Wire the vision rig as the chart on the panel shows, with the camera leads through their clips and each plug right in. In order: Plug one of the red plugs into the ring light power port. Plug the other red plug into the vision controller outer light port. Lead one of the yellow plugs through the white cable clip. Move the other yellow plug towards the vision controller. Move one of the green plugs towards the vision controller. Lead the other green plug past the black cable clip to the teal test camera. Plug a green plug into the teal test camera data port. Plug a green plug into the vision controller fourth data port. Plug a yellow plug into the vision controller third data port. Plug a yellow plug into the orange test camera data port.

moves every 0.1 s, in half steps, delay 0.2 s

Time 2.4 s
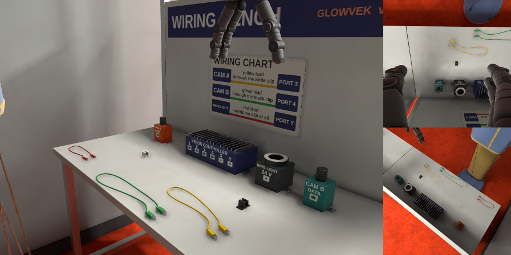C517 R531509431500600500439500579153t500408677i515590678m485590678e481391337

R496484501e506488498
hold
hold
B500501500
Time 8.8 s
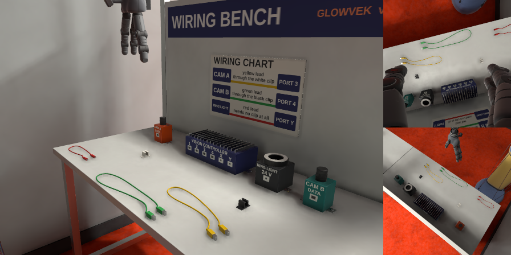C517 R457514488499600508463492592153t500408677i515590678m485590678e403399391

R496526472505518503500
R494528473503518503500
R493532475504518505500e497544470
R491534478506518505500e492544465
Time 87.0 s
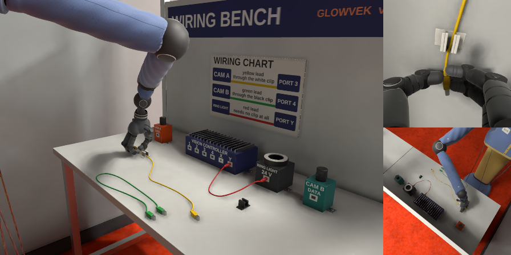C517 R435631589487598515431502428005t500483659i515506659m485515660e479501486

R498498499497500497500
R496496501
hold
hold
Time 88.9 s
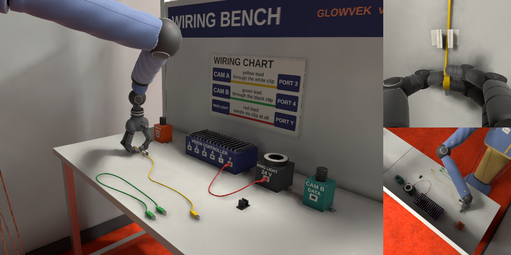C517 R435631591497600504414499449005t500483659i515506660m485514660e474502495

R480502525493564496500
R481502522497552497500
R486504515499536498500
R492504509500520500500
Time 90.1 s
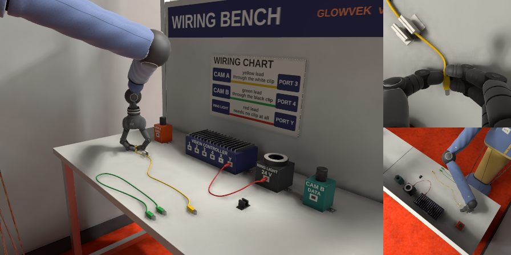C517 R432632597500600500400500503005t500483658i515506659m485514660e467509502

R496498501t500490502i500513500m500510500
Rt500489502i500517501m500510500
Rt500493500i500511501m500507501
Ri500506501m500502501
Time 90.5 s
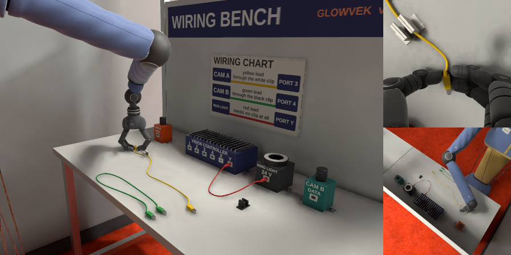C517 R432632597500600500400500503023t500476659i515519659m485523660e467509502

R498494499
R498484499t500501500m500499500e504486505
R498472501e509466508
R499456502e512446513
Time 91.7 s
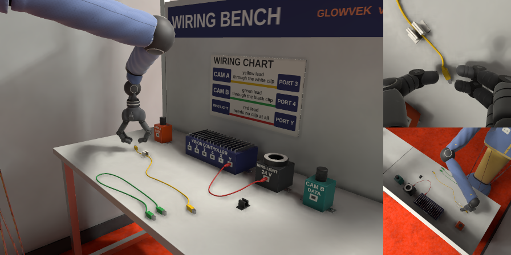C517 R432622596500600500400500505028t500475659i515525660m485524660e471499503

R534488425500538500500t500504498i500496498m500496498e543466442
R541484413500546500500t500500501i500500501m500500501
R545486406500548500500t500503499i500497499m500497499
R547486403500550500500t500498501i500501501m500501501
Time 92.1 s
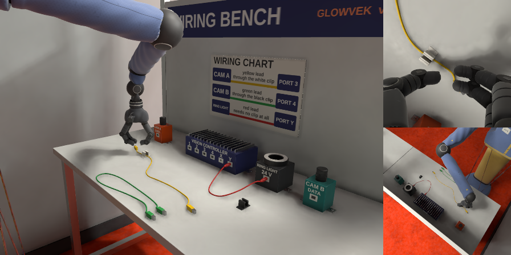C517 R439620581500600500405500531020t500478657i515521659m485520659e480495489

R545488404498550501500
R545490406498548501500t500498501e534480411
R545492406498548501500e534462415
R545494406498550501500e529474406
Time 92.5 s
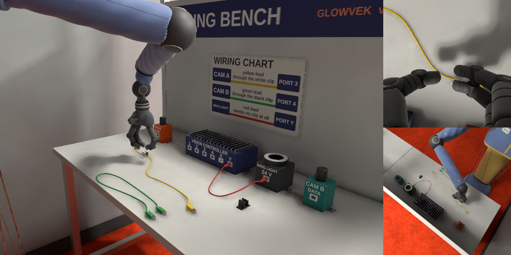C517 R450618560500600500423500564022t500477658i515521660m485521660e488494467

R544498402498550501500e522496396
R545498404500550500500e516504391
R547498403500550500500e512500392
R547498403498550501500e508498393
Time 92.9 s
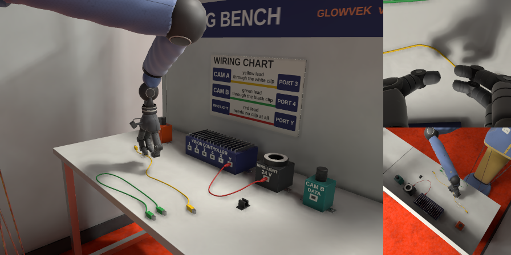C517 R460618539500600500452500588022t500477658i515521660m485521660e494491445

R545496404498548501500e504496393
R545498406500548500500e498498394
R545498406500550500500e494496395
R545498404500550500500e491492396
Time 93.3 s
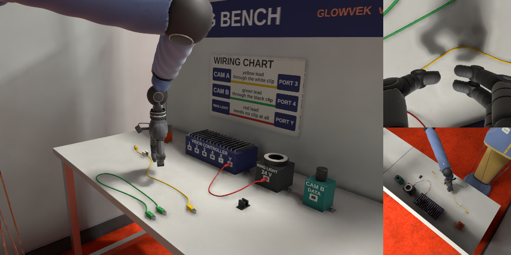C517 R471618518500600500487500599022t500477658i515521660m485521660e495490422

R547496403500548500500e487490398
R547498403500548500500e484490401
R545500404500550500500e480490404
R545504404498550501500e474502405
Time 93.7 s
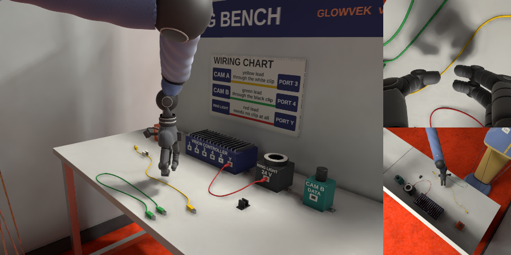C517 R482618497500600500525500597022t500477658i515521660m485521660e492487399

R545506404498550501500
R545508404499548498500
R545508406499548498500
R543508410500546500500
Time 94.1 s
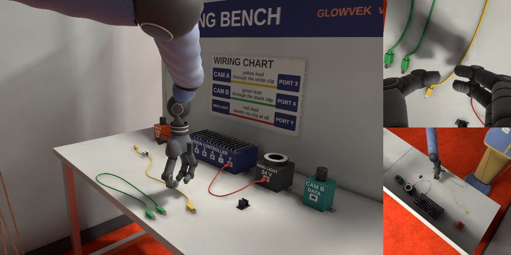C517 R492620476500600500559500581022t500477658i515521660m485521660e486486379

R539506418500542500500
R528502438499532498500e481488456
R517502460499522498500e488490472
R509500481e494496487
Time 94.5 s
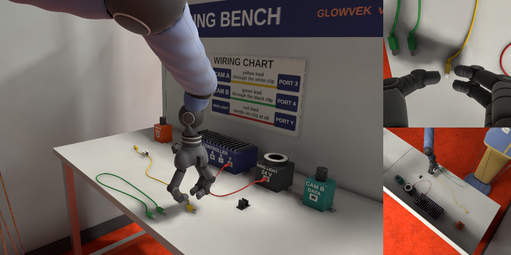C517 R501622459500600500580500560022t500477658i515521660m485521660e481484366

R500498494500502500500
R496496501
hold
hold
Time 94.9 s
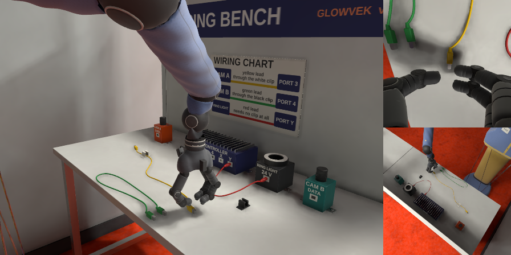C517 R502622456500600500583500556022t500477658i515521660m485521660e480483364

hold
R493502506
R492510515
R488518524
R486524529500498500500
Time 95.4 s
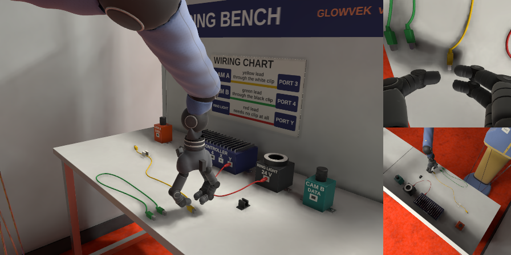C517 R501623458500600500583500556022t500477658i515521660m485521660e480484366

R485528527
R488528522501498498500
R491524513
R495516504
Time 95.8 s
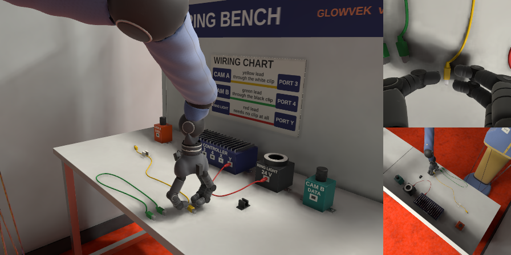C517 R499630464500600500582500557022t500477658i515521660m485521660e482489371

R496508501500500500500
R496504501
hold
hold
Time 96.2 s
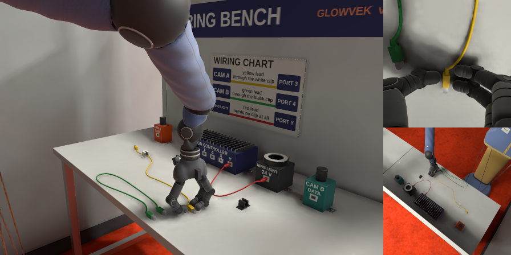C517 R499633464500600500582500557022t500477658i515521660m485521660e482490372

Rt500505501i500496501m500496501
R499500502
Ri500496500m500495500
R496500499t500503500i500495500m500495500
Rt500499500i500495500m500495500
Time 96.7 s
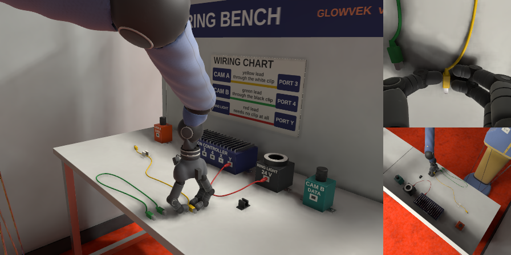C517 R499632464500600500582500557014t500482658i515518660m485517660e483490373

Rt500498500i500495500m500501500
Ri500495500m500501500
Ri500495500
Ri500495500
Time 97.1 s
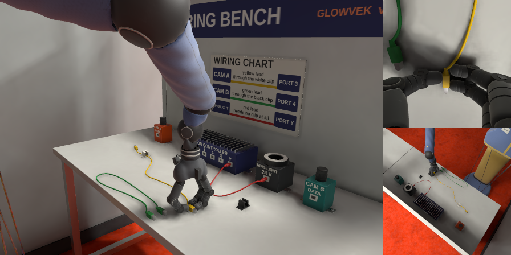C517 R499632464500600500582500557012t500480658i515513660m485516660e482490372

Ri500495500
R496498499i500495500
R496494499i500495500
R496486499i500495500
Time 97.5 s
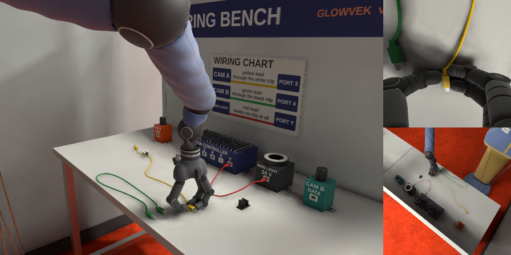C517 R499632464500600500582500557011t500479659i515509660m485516660e482490372

R496478499t500502500i500499499
R496468501t500509496i500494496m500494497
R498464501t500515492i500489492m500489494e501484496
R498474501t500519489i500485490m500485492e501488496
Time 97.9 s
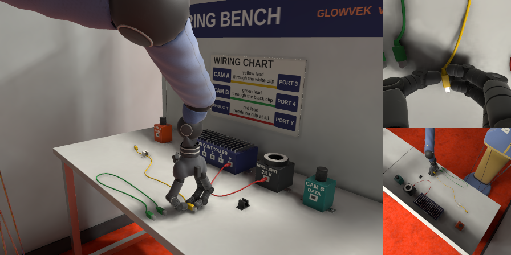C517 R498629464500600500582500557010t500480659i515508661m485516660e482489371

Re502494501
hold
Rt500517490i500485491
hold
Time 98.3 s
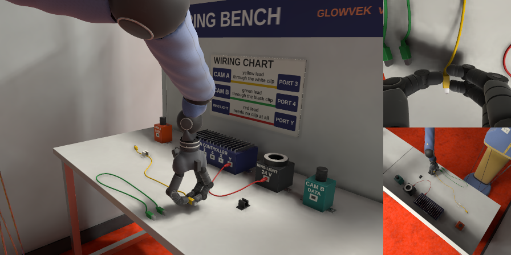C517 R499626464500600500582500557006t500483658i515508660m485514659e483486371

hold
hold
R501494498500486500500
R507490496500468500500
R514482492500446500500
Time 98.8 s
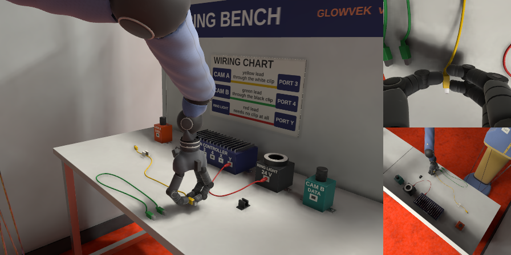C517 R499626464500600500580500560006t500483658i515508660m485514659e483486371

R518478491500426500500
R521476492500416500500
R521476494500412500500e501484498
R512478507499418498500e507484510
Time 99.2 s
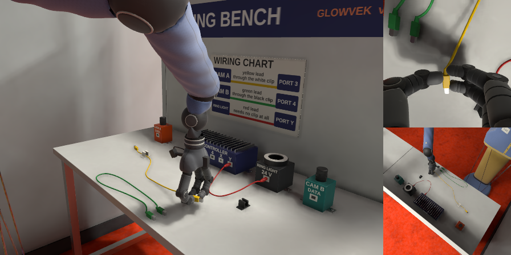C517 R504621462500600500533500594006t500483658i515508660m485514659e482484369

R501482525499428498500e511494524
R484490553498442501500e519504544
R470496577498454501500e525512564
R460502593500462500500e527518580
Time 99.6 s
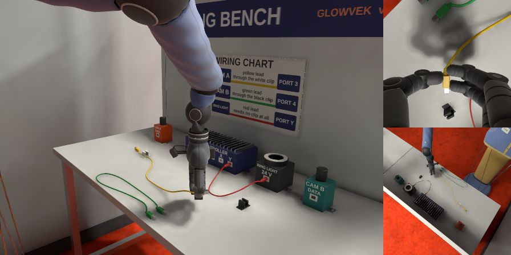C517 R504619467500600500487500599006t500483658i515508660m485514659e485482374

R456504598500466500500e526518582
R454502599499466498500e525516584
R456500598499468498500e522516589
R456502598500468500500e519518592
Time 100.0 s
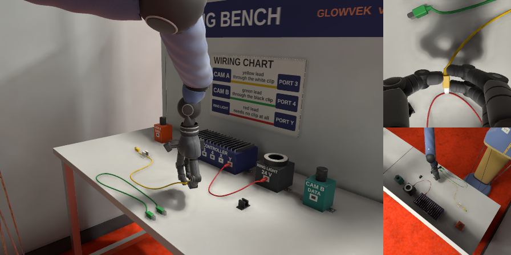C517 R495620488500600500461500592006t500483658i515508660m485514659e490485391

R454506601500468500500e515520594
R454508599500468500500e511520595
R454510599500466500500e508518598
R456512598500466500500e504518599
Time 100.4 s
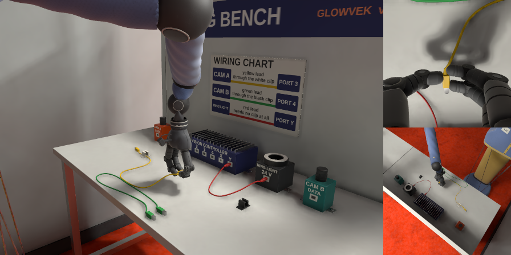C517 R486622509500600500440500580006t500483658i515508660m485514659e494489413

R456512598502468499500e499518598
R456512598502468499500
R458512598500468500500
R463514594500470500500
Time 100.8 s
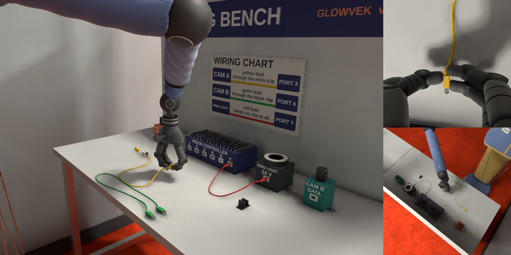C517 R477625531500600500422500562006t500483658i515508660m485514659e494492435

R468516589501474498500
R480518573501482498500e484514575
R491518555502490499500e486510560
R499514534502496499500e491510532
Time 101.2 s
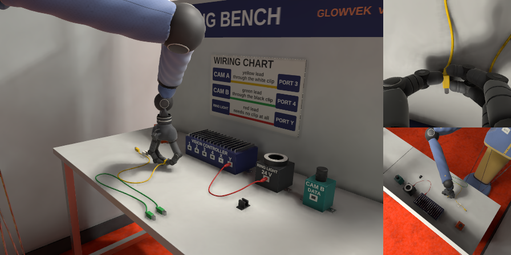C517 R471630549500600499411500546006t500483658i515508660m485514659e491496455

R500510515
R499504504
hold
hold
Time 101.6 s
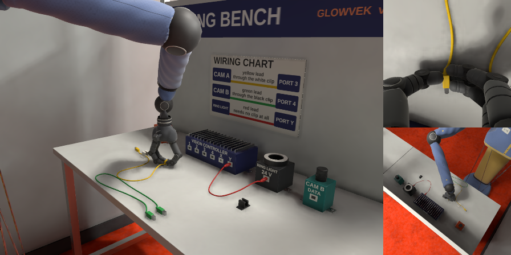C517 R472632554500600500410500544006t500483658i515507660m485514659e490497459

Rm500486493
R498498501t500514492i500489493m500490495
Rt500504497i500502498m500499499
Rt500494500i500513500m500508501
Rt500491501i500513500m500510501
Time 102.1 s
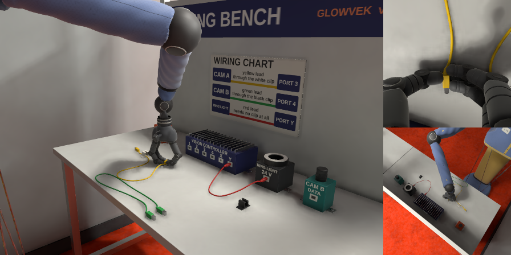C517 R471632554500600500410500544006t500483658i515508660m485514659e490497459

Rt500490502i500516501m500510501
Rt500494501i500513501
Ri500506500m500503500
Rt500498501i500502500m500499500
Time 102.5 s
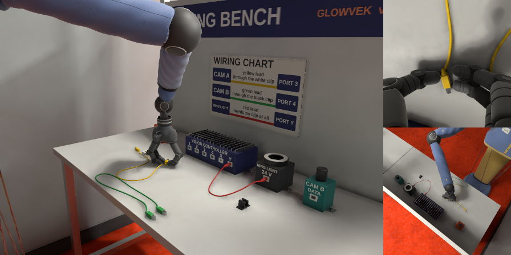C517 R472632554500600500410500544027t500475658i515523660m485524660e490497459

Rm500499500
Ri500499500
Ri500500501
Rt500503499i500499500m500498500
R498496499t500506498i500496499m500496499
Rt500509497i500494498m500494498
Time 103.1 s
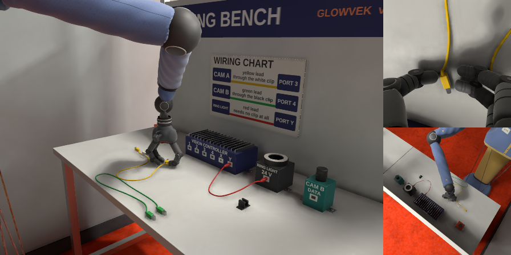C517 R472632554500600500410500544031t500473659i515527660m485525660e490497459

R498488501t500499500i500499500m500501500
R496476501
R496460501t500495502
R498450499
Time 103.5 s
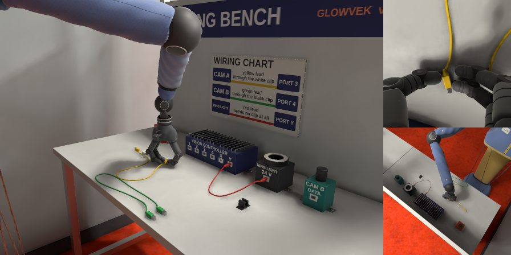C517 R472630554500600500410500544025t500476658i515524659m485523659e490496459

R498458499
R498480501
hold
hold
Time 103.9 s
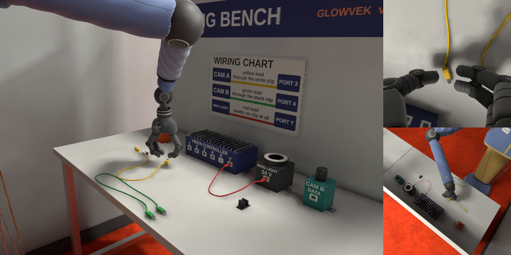C517 R472623554500600501410500544028t500474659i515524660m485524660e491492457

R499494484498508501500t500503500i500499501m500499501
R500490463500520500500t500503499i500499500m500499500
R502484437500534500500t500507498i500496499m500496499
R506480415500544500500t500501499i500499499m500499499e513494417
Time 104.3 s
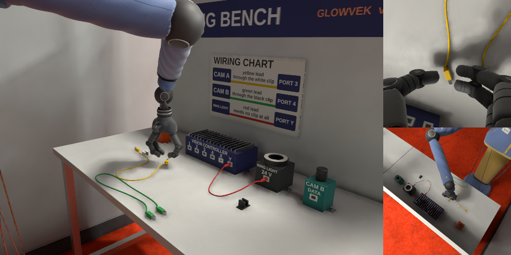C517 R472622551500600500414500551026t500476659i515524660m485524660e492492453

R509478402500552500500t500504498i500496498m500496498
R507482396500558500500t500497501i500501501m500501501
R506488392500560500500t500501500i500498500m500498500
R508492391498560501500t500497501i500500501m500501501
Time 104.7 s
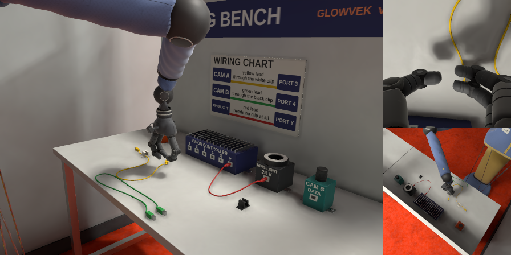C517 R474618530501600501439500579019t500479657i515521659m485521659e494491432

R508494391499558502500e493494392
R508498391501558502500t500498501e489490391
R507500390500560500500
R508498391498560501500
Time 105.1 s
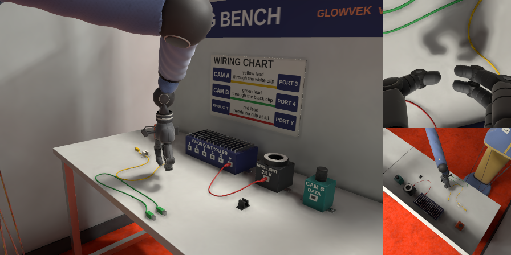C517 R476618504500600501485499599022t500477658i515521660m485521660e493490408

R508498391498558501500
R508502391500558500500
R508504391500560500500e467484393
R508508393500558500500e465480400
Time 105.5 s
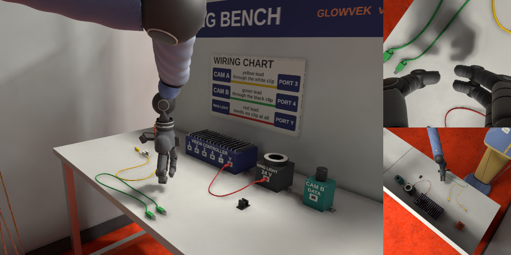C517 R478618483500600500524500597023t500477659i515521660m485521660e487488384

R508512398500554500500
R509512408500550500500
R505510430500538500500
R501504454500526500500
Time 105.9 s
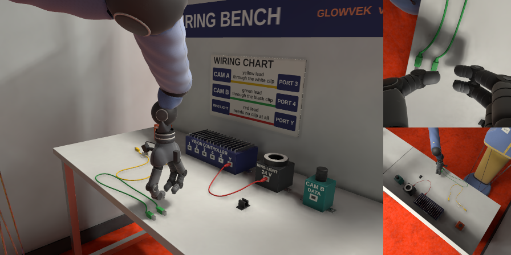C517 R481621461500600500561500579023t500477659i515521660m485521660e480485365

R500500477
R498498494500504500500
hold
hold
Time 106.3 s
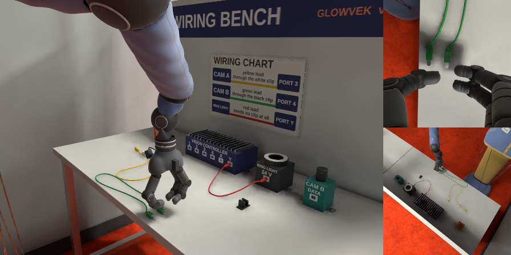C517 R481622454500600500571500571023t500477659i515521660m485521660e477484359

R491502505503500503500
R487508512509500508500
R481514520515502514500
R476520526518502518500
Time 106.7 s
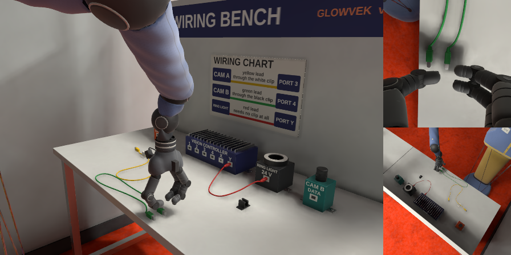C517 R480623456497600503571500571023t500477659i515521660m485521660e477484359

R476522526518502518500
R482520524517502514500
R490518517511502509500
R500514515
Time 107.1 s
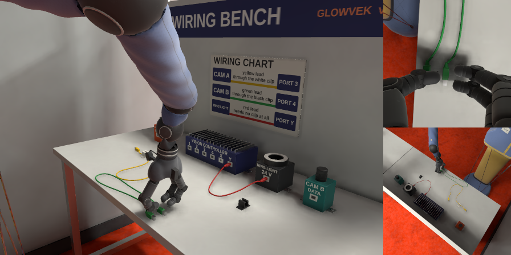C517 R476628461485598514572501569023t500477659i515521660m485521660e475486357

R506508513
R508506514
R510508514e509504516
R510512514t500502500
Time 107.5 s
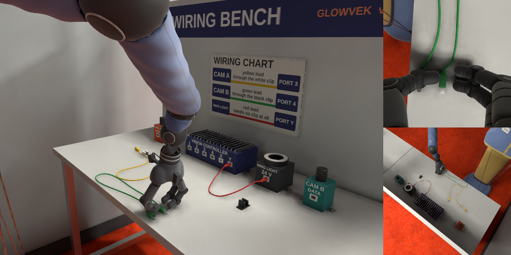C517 R477630464483597516572501569024t500475658i515521660m485521660e476488360

R507512510
R501510504t500501501
hold
Rm500502502
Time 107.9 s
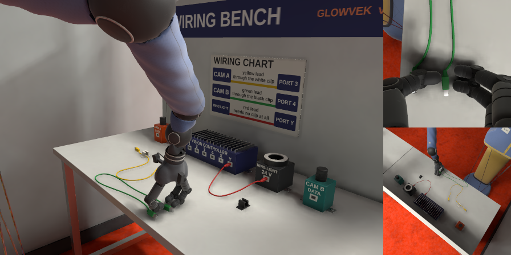C517 R479632466483597516572502569021t500478658i515521660m485520658e478488363

Rt500499501m500502503
Rm500502503
Rm500502503
Rm500503504
